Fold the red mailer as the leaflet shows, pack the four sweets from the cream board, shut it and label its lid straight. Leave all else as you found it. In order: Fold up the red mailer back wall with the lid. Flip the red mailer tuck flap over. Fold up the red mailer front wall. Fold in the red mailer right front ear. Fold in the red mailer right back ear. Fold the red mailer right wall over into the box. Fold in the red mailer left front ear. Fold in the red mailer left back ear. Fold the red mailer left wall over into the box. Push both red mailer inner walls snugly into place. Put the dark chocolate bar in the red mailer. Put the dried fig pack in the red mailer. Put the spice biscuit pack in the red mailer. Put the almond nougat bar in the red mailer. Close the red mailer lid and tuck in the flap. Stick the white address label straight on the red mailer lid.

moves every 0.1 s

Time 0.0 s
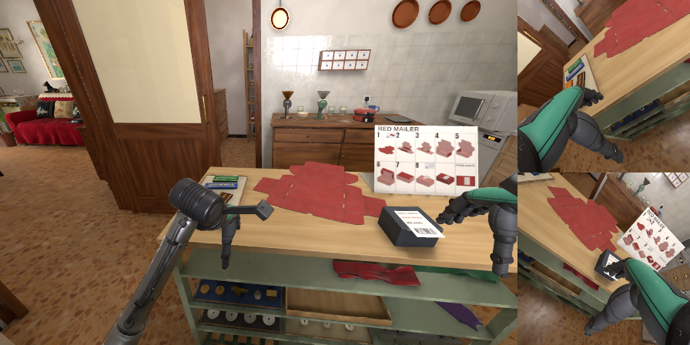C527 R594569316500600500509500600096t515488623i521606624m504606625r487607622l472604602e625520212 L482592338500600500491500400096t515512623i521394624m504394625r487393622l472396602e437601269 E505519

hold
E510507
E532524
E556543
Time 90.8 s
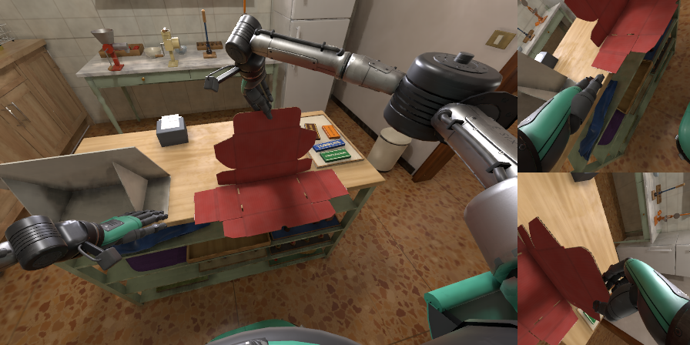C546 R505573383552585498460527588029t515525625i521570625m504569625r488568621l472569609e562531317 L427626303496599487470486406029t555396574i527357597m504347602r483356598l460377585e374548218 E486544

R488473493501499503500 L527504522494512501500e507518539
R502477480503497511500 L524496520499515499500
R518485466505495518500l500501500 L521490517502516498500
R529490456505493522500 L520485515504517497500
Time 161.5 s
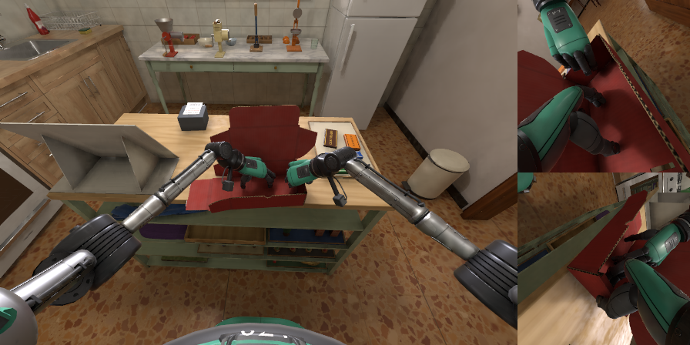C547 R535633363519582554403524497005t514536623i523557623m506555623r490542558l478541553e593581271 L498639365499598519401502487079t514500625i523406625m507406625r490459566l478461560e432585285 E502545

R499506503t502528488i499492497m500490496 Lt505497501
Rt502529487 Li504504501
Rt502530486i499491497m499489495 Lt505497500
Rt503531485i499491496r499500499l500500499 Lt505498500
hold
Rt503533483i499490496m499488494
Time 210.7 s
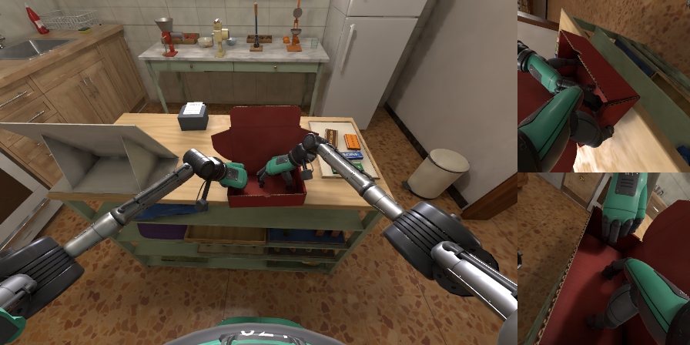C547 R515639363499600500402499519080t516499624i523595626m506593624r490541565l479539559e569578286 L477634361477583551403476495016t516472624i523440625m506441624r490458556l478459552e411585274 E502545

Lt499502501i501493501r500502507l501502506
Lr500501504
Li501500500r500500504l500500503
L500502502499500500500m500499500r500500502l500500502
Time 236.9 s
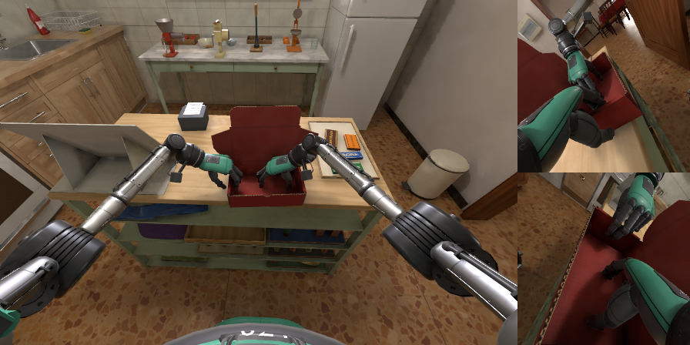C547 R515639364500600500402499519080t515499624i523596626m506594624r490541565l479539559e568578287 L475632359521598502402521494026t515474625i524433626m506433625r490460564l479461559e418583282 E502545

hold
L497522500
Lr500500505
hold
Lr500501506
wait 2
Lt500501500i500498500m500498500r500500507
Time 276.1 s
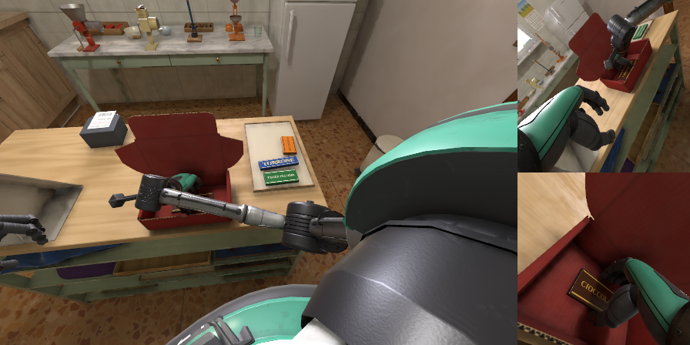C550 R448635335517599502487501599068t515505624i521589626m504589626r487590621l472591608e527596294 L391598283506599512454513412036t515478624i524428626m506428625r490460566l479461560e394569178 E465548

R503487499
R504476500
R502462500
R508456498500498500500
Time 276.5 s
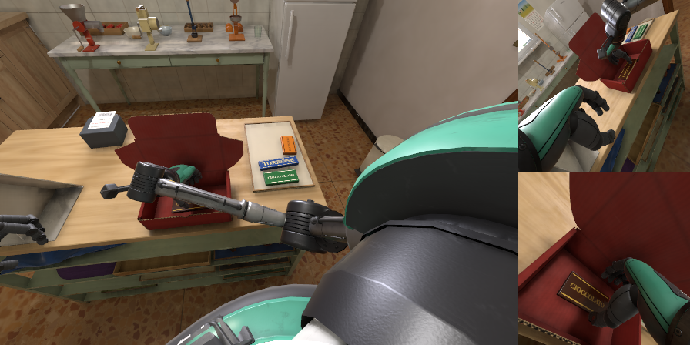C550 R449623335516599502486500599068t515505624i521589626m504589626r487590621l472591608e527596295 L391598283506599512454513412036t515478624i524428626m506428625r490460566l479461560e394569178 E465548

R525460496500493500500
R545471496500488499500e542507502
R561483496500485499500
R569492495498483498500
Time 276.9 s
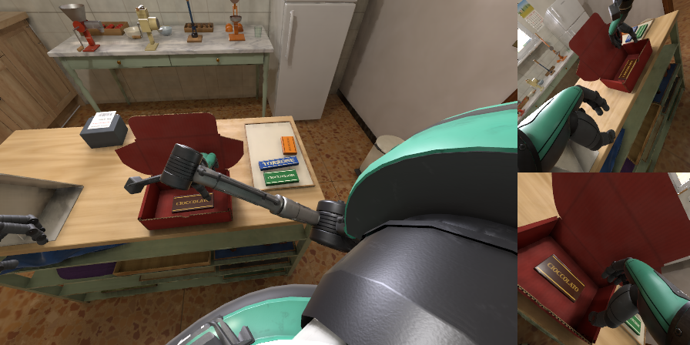C550 R469612333516599506469500595068t515505624i521589626m504589626r487590621l472591608e543598296 L391598283507599512454514412036t515478624i524428626m506428625r490460566l479461560e395569178 E465548

R569495495493481494500
R568497500487479491500
R566501511482475493500
R562503521484473499500
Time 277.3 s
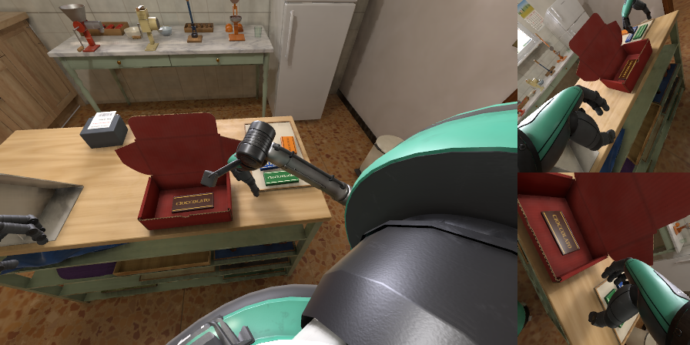C550 R498612335524597494440520577068t515505624i521589626m504589626r487590621l472591608e573592295 L391598283507599512454514412036t515478624i524428626m506428625r490460566l479461560e395569178 E465548

R553505528496473507500
R545506530507474513500e559471464
R542505536512473512500e543476466
R542505545512473507500e527479483
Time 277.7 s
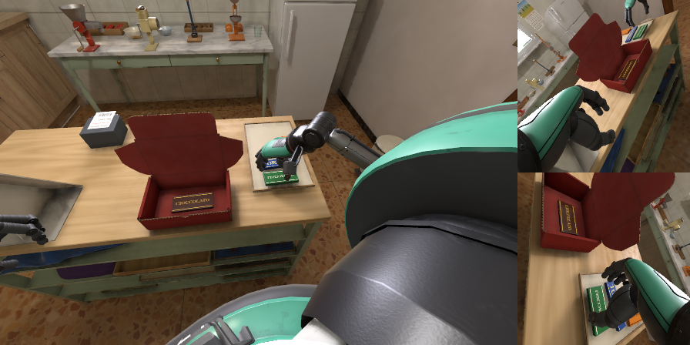C550 R517614350509599509412504548069t515505624i521589626m504589626r487590621l472591608e597579284 L391598283506599512454514412036t515478624i524428626m506428625r490460566l479461560e394569178 E465548

R536502554509476503500
R527499560504479501500
R520496563501482500500
R517496563501484500500
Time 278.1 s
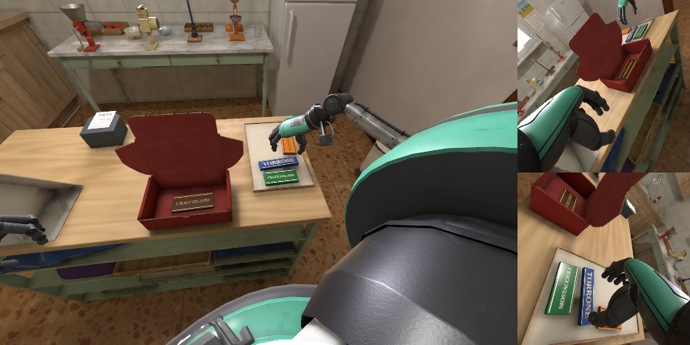C550 R528614375503599516402500520069t515505624i521589626m504589626r487590621l472591608e599571294 L391598283506599512454513412036t515478624i524428626m506428625r490460566l479461560e394569177 E465548

R515496559501485500500e474492543
R514496554501486500500e466497541
R512503548500488500500
R510517539501490500500
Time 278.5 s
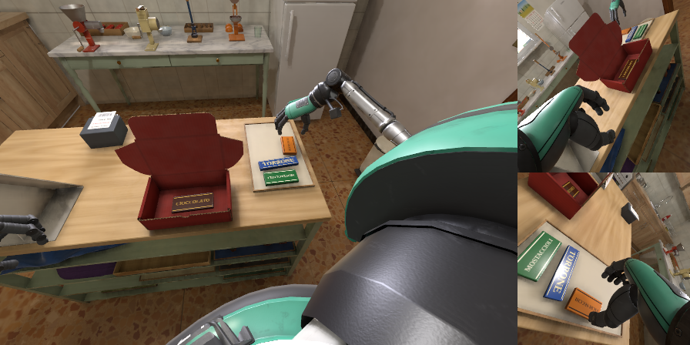C550 R533614398499599517400499500069t515505624i521589626m504589626r487590621l472591608e585568313 L391598283506599512454513412036t515478624i524428626m506428625r490460566l479461560e394569178 E465548

R506527527501493500500
R503530512
R502524503
R501513499501500499500
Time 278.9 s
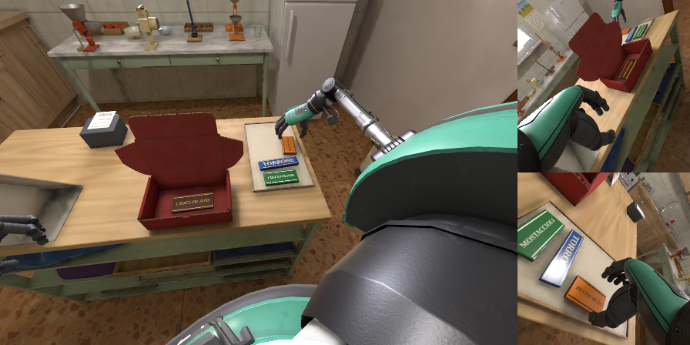C550 R535625403499599517400499496069t515505624i521589626m504589626r487590621l472591608e575570318 L391598283506599512454513412036t515478624i524428626m506428625r490460566l479461560e394569177 E465548

hold
hold
hold
R501509500500500501500t500503500i500497500m500497500r500496500l500497501
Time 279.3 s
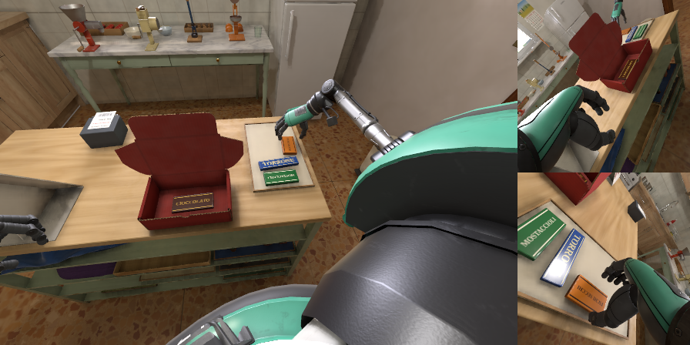C550 R535626402499598518400500495068t515505624i521589626m504589626r487589621l472591608e575570318 L391598283506599512454513412036t515478624i524428626m506428625r490460566l479461560e394569178 E465548

R501519501500500503500t500508500m500498499
R500523500t500503501i500499500m500498500r500498500
R500520500t500506500i500498500m500498500r500499500
R499516500t500498500i500499500m500499500
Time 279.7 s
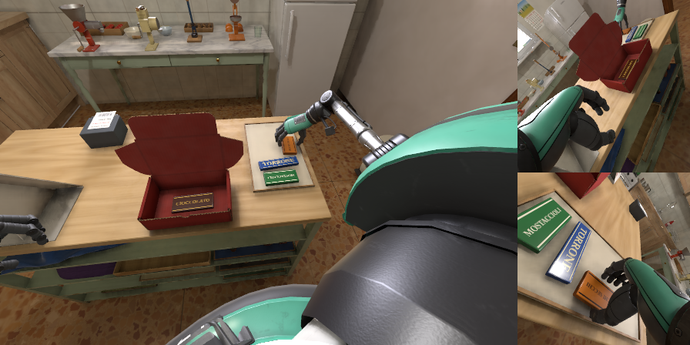C550 R535635402496598517400497495059t515511625i521586626m504586625r487586621l472588609e571572318 L391598283506599512454513412036t515478624i524428626m506428625r490460566l479461560e394569178 E465548

R500512500
R500507500
hold
Rt500498500
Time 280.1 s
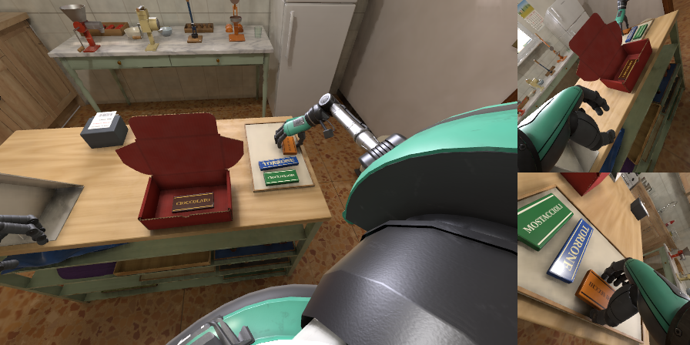C550 R535636403497598518400497496061t515510624i521585626m504586625r487586621l472588609e570573319 L391598283506599512454514412036t515478624i524428626m506428625r490460566l479461560e394569178 E465548

hold
Rt500502500i500498500m500497500r500497500l500498500
Rt500505500i500496500m500495500r500495500l500496500
Ri500496500m500495500r500495500l500496500
Rt500505500i500495500m500495500r500495500l500496500
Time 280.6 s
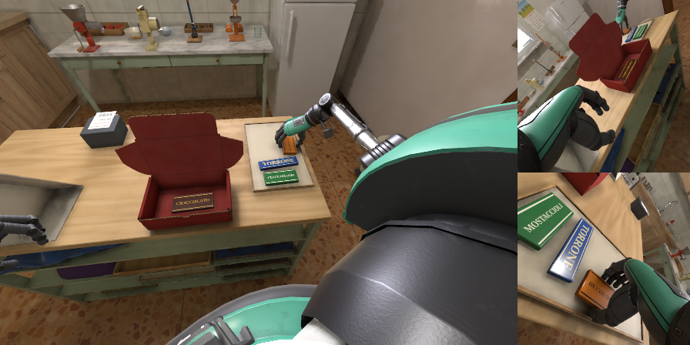C550 R535636403497598518400498496056t515511624i521582626m504582625r487581621l472584609e570573319 L391598283506599512454513412036t515478624i524428626m506428625r490460566l479461560e394569178 E465548

Rt500505500i500495500m500495500r500495500l500496500
Ri500495500m500499500r500495500l500496500
R500503499499499501500t500501500i500499500r500496500l500495500
Rt501507500i500498500m500499500l500496500
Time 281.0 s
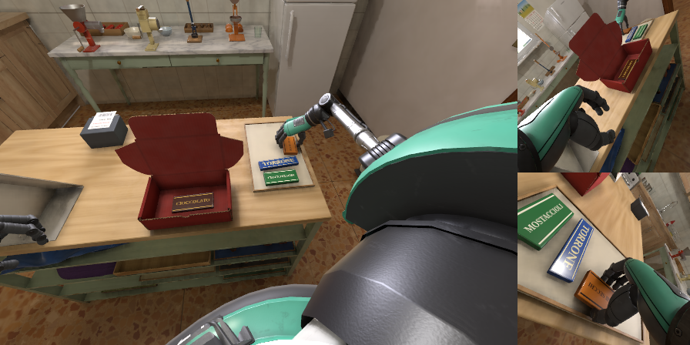C550 R535636403497598517400497495053t515511624i521579626m504579625r487576622l472578610e570573319 L391598283506599512454514412036t515478624i524428626m506428625r490460566l479461560e394569178 E465548

Rt501513499i500495499m500497499r500499500
R500503500t501517498i500493499m500496499r500499500
Ri500494499
Rt501517498i500493499m500496499r500498500l500498500
Ri500492499
hold
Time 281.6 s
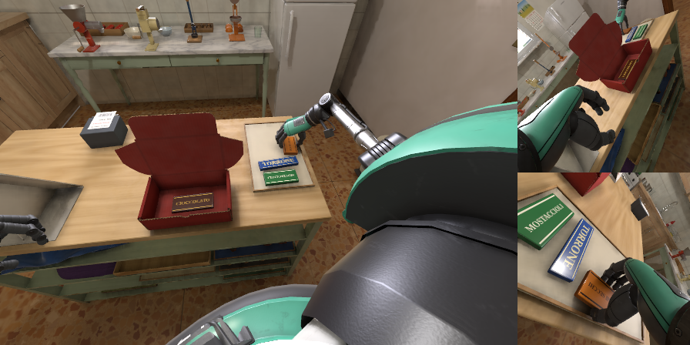C550 R535636403497598517400498495051t515512624i521578625m504578625r487576622l472575610e569572319 L391598283506599512454513412036t515478624i524428626m506428625r490460566l479461560e394569178 E465548

hold
R499499500
R499493500
R500484500500500500500
R500476499500500499500
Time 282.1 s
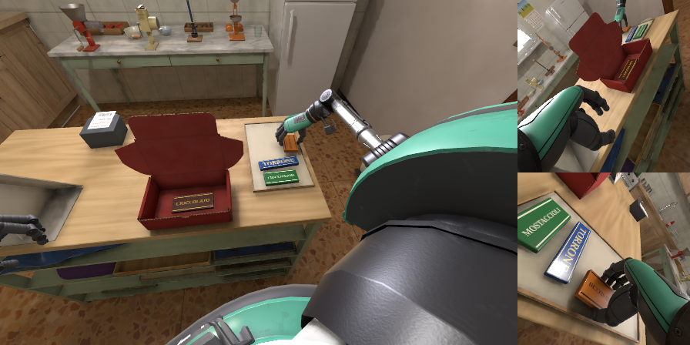C550 R535632403497598517400498495050t515513624i521578625m504578625r487576622l472575610e571572318 L391598283506599512454513412036t515478624i524428626m506428625r490460566l479461560e394569177 E465548

R500469499500501499500
R500466500500501498500
R500478500
R500492500
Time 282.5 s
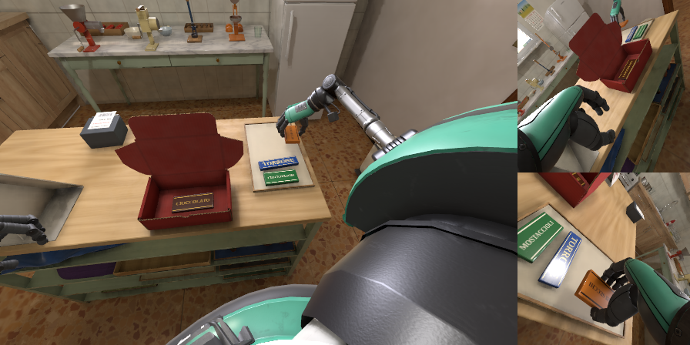C550 R535622403499599517400500496050t515513624i521578625m504578625r487576622l472575610e575570318 L391598283506599512454513412036t515478624i524428626m506428625r490460566l479461560e394569178 E465548

hold
hold
R498486491500502500500
R496474481500505500500
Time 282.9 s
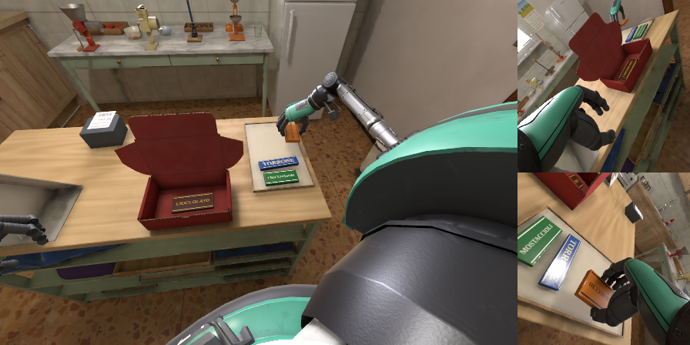C550 R534618400500599517400500498050t515513624i521578625m504578625r487576622l472575610e577569317 L391598283506599512454513412036t515478624i524428626m506428625r490460566l479461560e394569177 E465548

R493478466500508500500
R488491453500511501500
R485497445500513501500e535509457
R484498440500515500500e527513454
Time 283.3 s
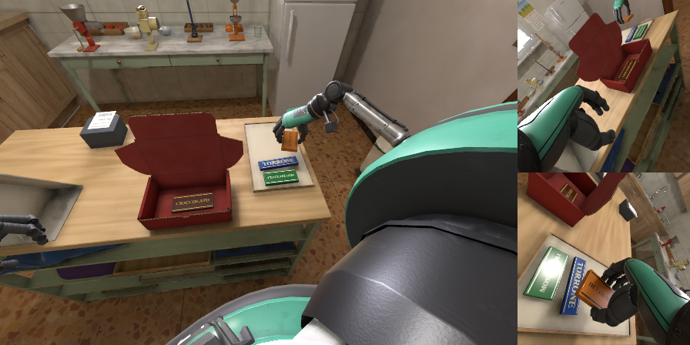C550 R529613381502598518401500515050t515513624i521578625m504578625r487576622l472575610e593570303 L391598283506599512454513412036t515478624i524428626m506428625r490460566l479461560e394569178 E465548

R483498437499516500500e522512453
R481497437499517500500e516512455
R476496440496520499500e506513466
R468495444491524498500
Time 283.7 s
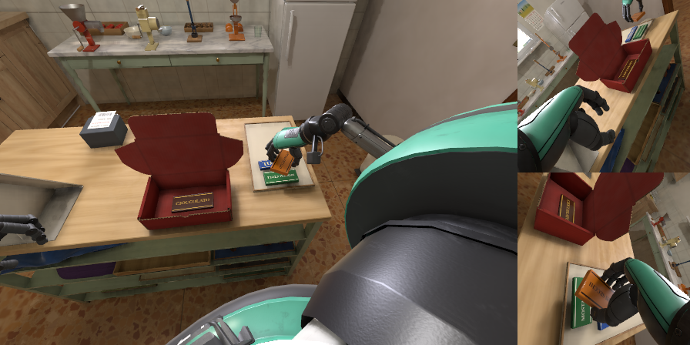C550 R522612357507599515407501538050t515513624i521578625m504578625r487575622l472575610e600576284 L391598283506599512454513412036t515478624i524428626m506428625r490460566l479461560e394569178 E465548

R462493453487525495500
R461494463486524490500
R462493471487523486500
R458494474496524487500
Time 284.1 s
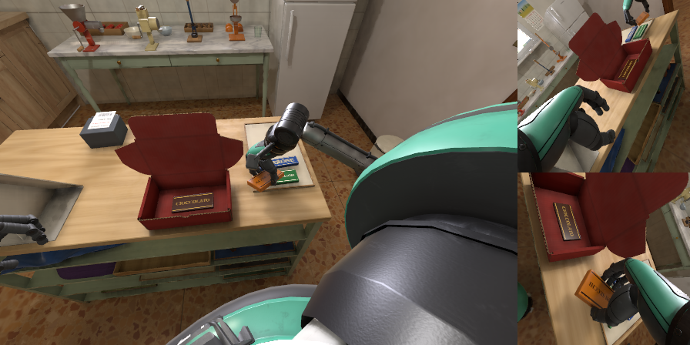C550 R507610339522597492428522566050t515513624i521578625m504579625r487575622l472575610e590580296 L391598283506599512454513412036t515478624i524428626m506428625r490460566l479461560e394569178 E465548

R449494474508525491500m500495500r501498499
R444495479516524500500
R444497489519520511500
R445501498515517512500
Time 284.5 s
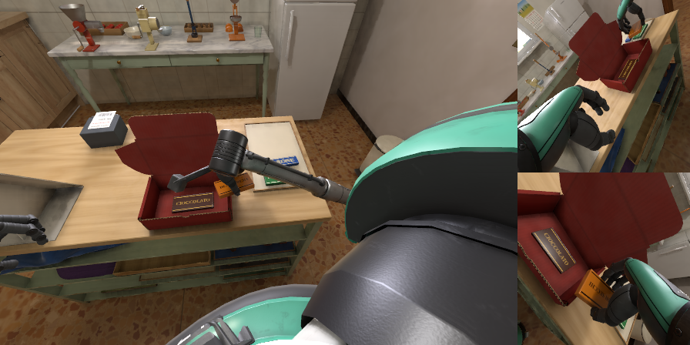C550 R484608332521598502456508589050t515513624i521578625m504579626r488574621l472575610e565590303 L391598283506599512454513412036t515478624i524428626m506428625r490460566l479461560e395569178 E465548

R444503503507516506500
R442504505502515502500
R441504505500514500500
R450513504500512500500
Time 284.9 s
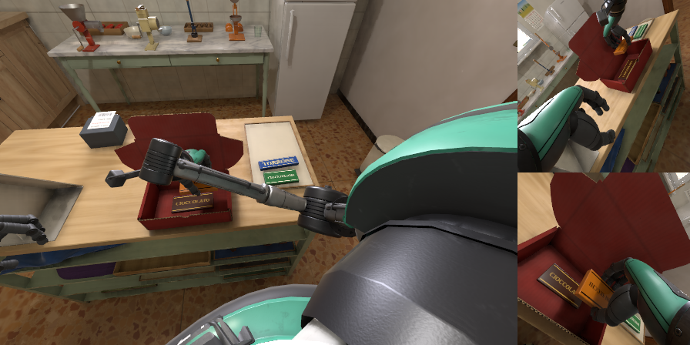C550 R457610334517598504480500598050t515513624i521578625m504579626r488574621l472575610e537593302 L391598283506599512454513412036t515478624i524428626m506428625r490460566l479461560e395569177 E465548

R463525502500510501500
R480536502500506501500e485501492
R493541502e500504493
R500540501e507506493
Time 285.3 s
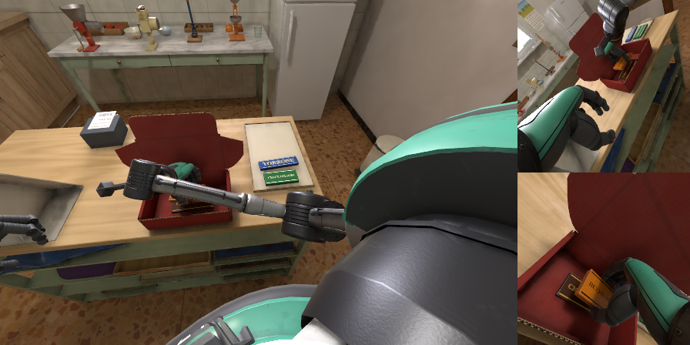C550 R449625335517598503487499599050t515513624i521578625m504579626r488574621l472575610e527593299 L391598283506599512454513412036t515478624i524428626m506428625r490460566l479461560e394569178 E465548

R501534500
R501525500
R501517500
R501510500
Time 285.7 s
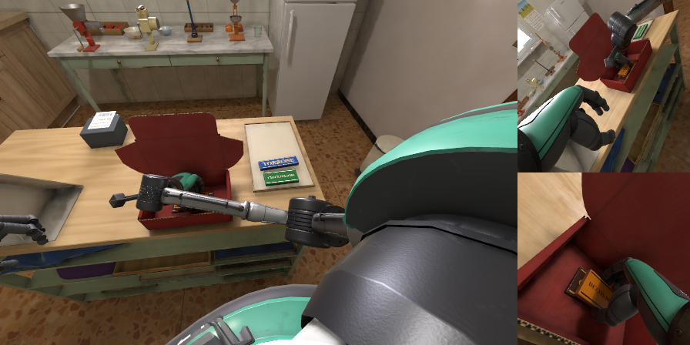C550 R449635335517599503487499599050t515513624i521578625m504579626r488574621l472575610e529595297 L391598283506599512454513412036t515478624i524428626m506428625r490460566l479461560e395569178 E465548

hold
Rr499500501
hold
R500500500500500500500
hold
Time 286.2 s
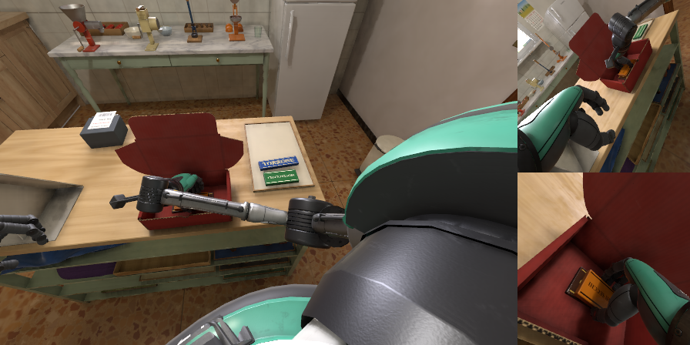C550 R449635335517598504487499599050t515513624i521579625m504578626r488574621l472575610e529595297 L391598283506599512454513412036t515478624i524428626m506428625r490460566l479461560e394569178 E465548

hold
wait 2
R500500500500500500500
hold
hold
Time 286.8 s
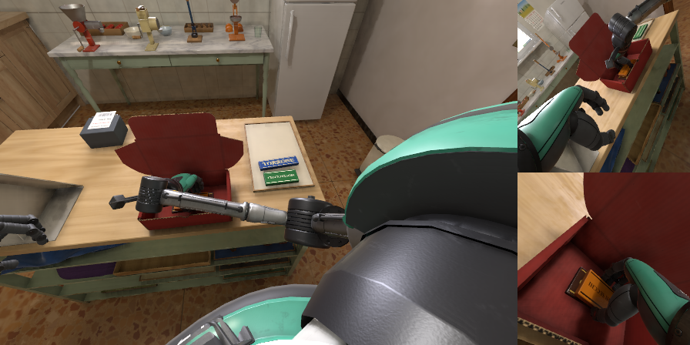C550 R449635335517598504487498599050t515513624i521579625m504579626r487574621l472575610e529595297 L391598283506599512454513412036t515478624i524428626m506428625r490460566l479461560e394569178 E465548

hold
Rt500509499i500495499m500497499
Rt500502500i500499500m500499500
Rt500499500i500501500m500501500r500501500l500501500
Rt500499500i500501500m500502500r500502500l500502500
Rt500498500i500502500m500502500r500503500l500503500
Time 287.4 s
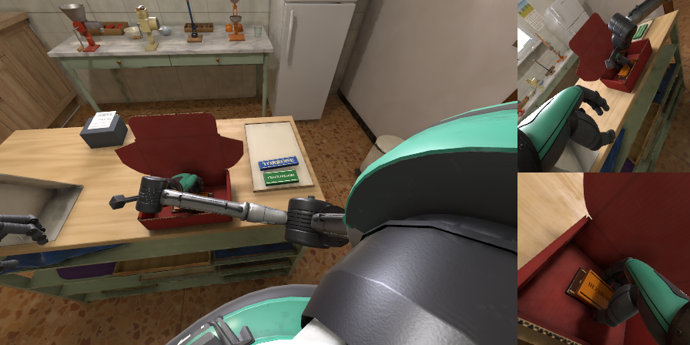C550 R449635335517598504487498599054t515511624i521580625m504580626r487575621l472576610e529595297 L391598283506599512454513412036t515478624i524428626m506428625r490460566l479461560e394569178 E465548

Rt500498500i500503500m500503500r500504500l500503500
Rt500494500i500507500m500507500r500511500l500511500
Rt500495500r500511500l500512500
Rt500497500
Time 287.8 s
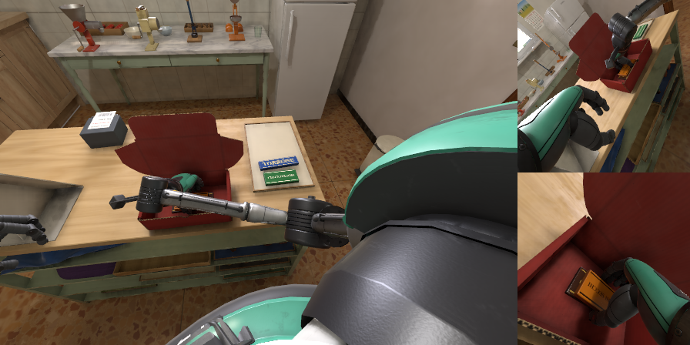C550 R449635335517598504487499599066t515506624i521587625m504587626r487586621l472588609e529595297 L391598283506599512454513412036t515478624i524428626m506428625r490460566l479461560e394569178 E465548

hold
hold
hold
R500495500499500500500r500501501
R501485500
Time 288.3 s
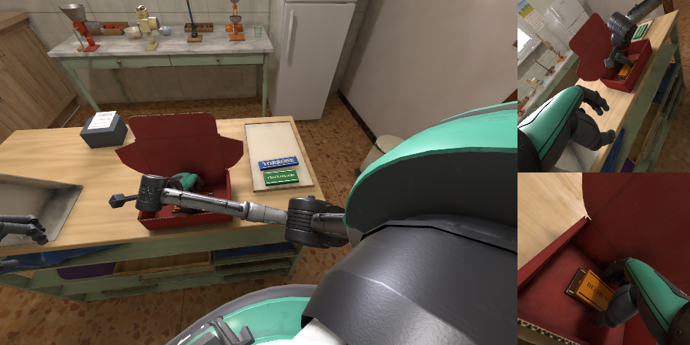C550 R449633335517598503487499599067t515506624i521587625m504587626r487588622l472589609e529595297 L391598283506599512454513412036t515478624i524428626m506428625r490460566l479461560e394569178 E465548

R501472499
R502461499
R509457499
R529465498499500501500
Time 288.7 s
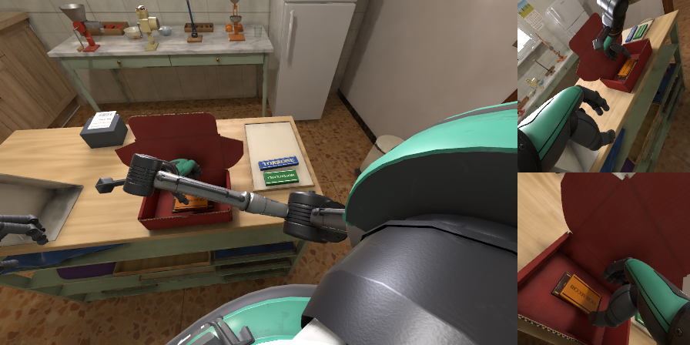C550 R452617334516599503487499599067t515506624i521587625m504587626r487588622l472589609e528594299 L391598283506599512454513412036t515478624i524428626m506428625r490460566l479461560e395569178 E465548

R548476496e541504506
R561487495499500501500e556505502
R566493495500500502500e563503497
R567495495e568498492
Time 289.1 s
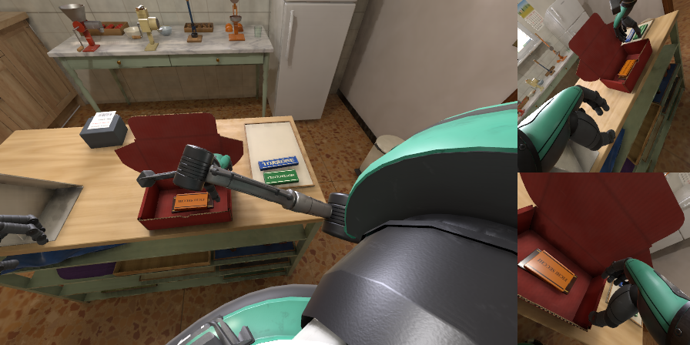C550 R477612332513599503486499599067t515506624i521587625m504587626r487588622l472589609e550595300 L391598283506599512454513412036t515478624i524428626m506428625r490460566l479461560e394569178 E465548

R565497501497500499500e564491492
R562500513490500495500e553485497
R557505525488499494500
R551508537495500502500
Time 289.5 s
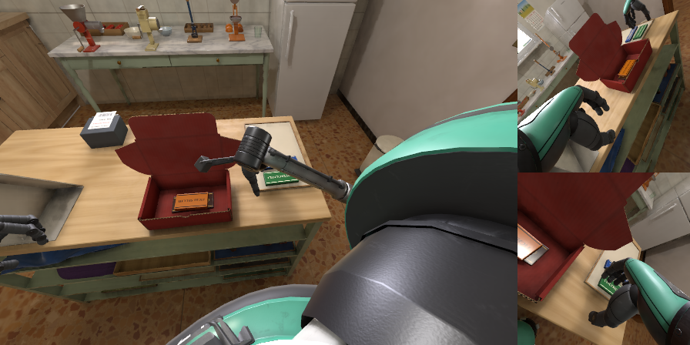C550 R503612339517598492486511598067t515506624i521587625m504587626r487588622l472589609e574590298 L391598283506599512454514412036t515478624i524428626m506428625r490460566l479461560e394569178 E465548

R547507545502500509500
R545502547507500511500
R539503542508500510500
R529515531505499507500
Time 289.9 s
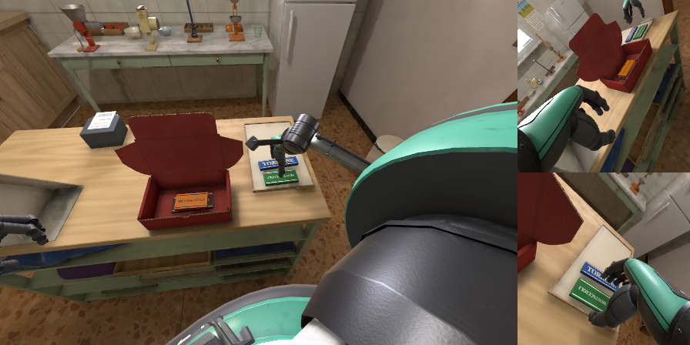C550 R519615357502600499484501599067t515506624i521587625m504587626r487588622l472589609e593581289 L391598283506599512454514412036t515478624i524428626m506428625r490460566l479461560e394569178 E465548

R518526520502500504500
R507529510
R501523503
R500512500
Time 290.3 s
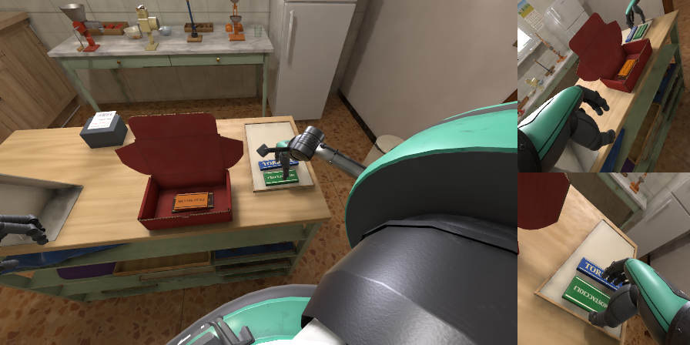C550 R522625361500600500484500599067t515506624i521587625m504587626r487588622l472589609e595581285 L391598283506599512454513412036t515478624i524428626m506428625r490460566l479461560e394569178 E465548

hold
hold
hold
R500510499501500500500t500502500i500499500r500498500l501499500
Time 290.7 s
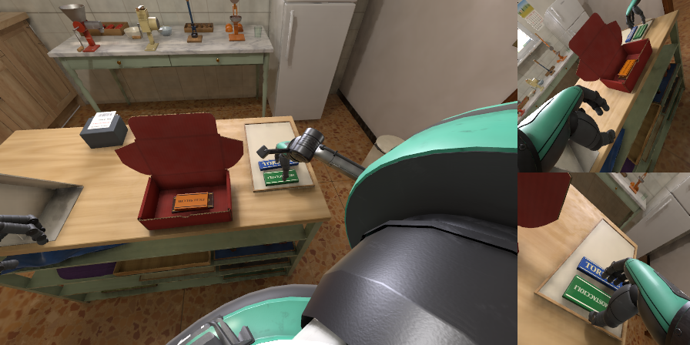C550 R522625361500600500484500599067t515506624i521587625m504587626r487588622l472589609e595582285 L391598283506599512454513412036t515478624i524428626m506428625r490460566l479461560e394569178 E465548

R500520499t500508500i500497500m500498499
R500523500t500502500i500498500l500499500
R500520500t500506500i500497500m500498500
R500517500t500498500i501500500
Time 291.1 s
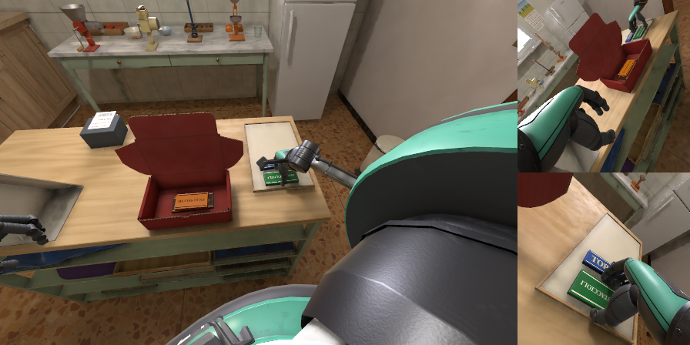C550 R522635361500600501484499599058t515511624i521584625m504585625r487586622l472588609e593584282 L391598283506599512454513412036t515478624i524428626m506428625r490460566l479461560e394569178 E465548

R500513500i500501500
R500509499i500501500
Rt501498500
hold
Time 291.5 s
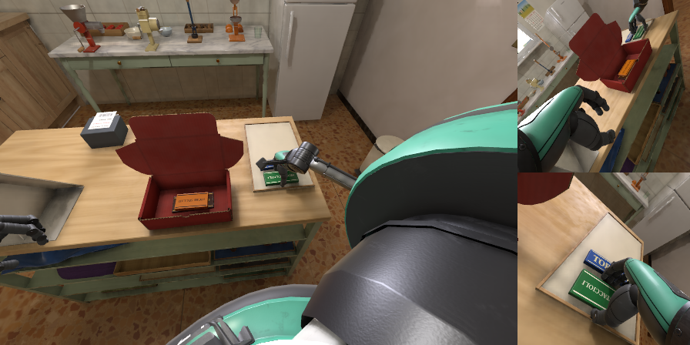C549 R522636362499600500484499599060t514510624i521585625m504585625r487586622l472588609e593584283 L391598283506599512454514412036t515478624i524428626m506428625r490460566l479461560e394569178 E465548

Rt502497501
Rt502501501i500497500m500498500r500498500l500497500
R501506499t502504501i500498500m500499500r500496500
R501504500t502511500i500495500m500497500
